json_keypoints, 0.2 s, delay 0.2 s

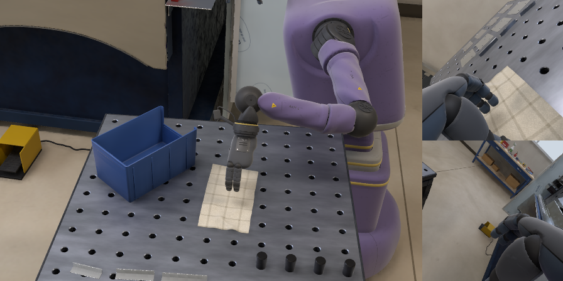R 412 37 1049, 0 0 -100, 100 0 0, 83, tips 17 -11 104, 26 92 107, 7 92 107. L 338 703 855, 1 -5 -100, 3 -100 5, 48, tips 17 -8 106, 26 -72 107, 7 -72 107. Camera 218 1809 1815, 13 -79 -60, -98 -18 2
{"right": {"points": [412.3, 36.7, 1168.6, 360.8, 36.5, 1048.7, 463.4, 36.5, 1048.6], "thumb": [16.7, -10.7, 104.2], "index": [26.3, 91.7, 106.6], "middle": [7.2, 91.7, 106.6]}, "left": {"points": [336.9, 708.5, 975.3, 338.8, 668.9, 857.0, 336.9, 737.1, 853.9], "thumb": [17.0, -7.7, 106.0], "index": [26.3, -71.7, 106.8], "middle": [7.2, -71.7, 106.8]}}

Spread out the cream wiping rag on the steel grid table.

{"right": {"points": [412.0, 36.5, 1168.6, 360.6, 36.3, 1048.6, 463.2, 36.3, 1048.5]}, "left": {"points": [343.7, 717.6, 933.4, 346.2, 682.1, 813.9, 344.3, 750.2, 813.0], "thumb": [17.1, -8.7, 105.7], "index": [26.3, -71.2, 106.6], "middle": [7.2, -71.9, 106.8]}}
